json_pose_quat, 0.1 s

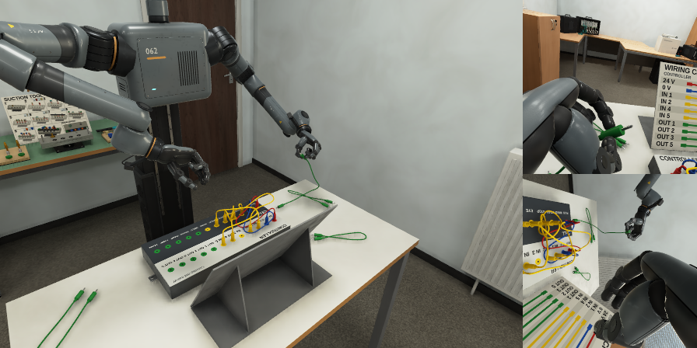R 384 -82 319, 70 25 -67, -33 94 0, 25, tips 17 26 124, 25 67 125, 6 67 125, -13 40 67. L 338 415 236, 27 -71 -65, -96 -25 -12, 1, tips 17 -33 107, 25 -56 108, 6 -44 66, -13 -42 58. Base. Camera 1104 -448 763, -68 57 -46, 63 77 2
{"right": {"position": [0.384, -0.082, 0.319], "rotation": [0.400, -0.151, 0.901, 0.069], "gripper": 0.025, "thumb": [0.017, 0.026, 0.124], "index": [0.025, 0.067, 0.125], "middle": [0.006, 0.067, 0.125], "ring": [-0.013, 0.040, 0.067]}, "left": {"position": [0.338, 0.415, 0.236], "rotation": [0.210, 0.704, -0.573, 0.361], "gripper": 0.001, "thumb": [0.017, -0.033, 0.107], "index": [0.025, -0.056, 0.108], "middle": [0.006, -0.044, 0.066], "ring": [-0.013, -0.042, 0.058]}, "base": [0.000, 0.000, 0.000]}

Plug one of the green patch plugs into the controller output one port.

{"right": {"position": [0.384, -0.081, 0.319], "thumb": [0.016, 0.026, 0.124], "index": [0.026, 0.068, 0.125]}, "left": {"position": [0.340, 0.415, 0.251], "rotation": [0.221, 0.687, -0.582, 0.374], "gripper": 0.000, "thumb": [0.017, -0.035, 0.106], "index": [0.025, -0.053, 0.107], "ring": [-0.013, -0.041, 0.059]}}
